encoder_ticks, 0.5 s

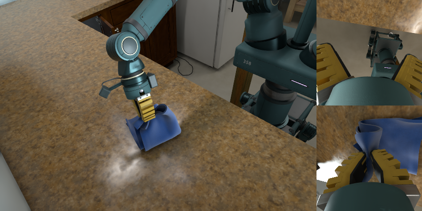R joints 2 56 3 55 3 61 12, 735 -131 83, 13 42 -90, -22 -87 -44, 4. L joints 0 8 -2 104 -21 68 7, 475 278 228, 0 0 -100, 0 -100 0, 87. Torso joints 100. Camera 974 227 550, -44 -55 -71, -72 69 -9
2068,2688,2081,2676,2084,2746,2179,4,2044,2144,2026,3233,1806,2825,2122,87,100

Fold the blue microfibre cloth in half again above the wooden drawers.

2088,2696,2095,2669,2099,2754,2158,4,2044,2143,2026,3233,1805,2825,2122,87,100
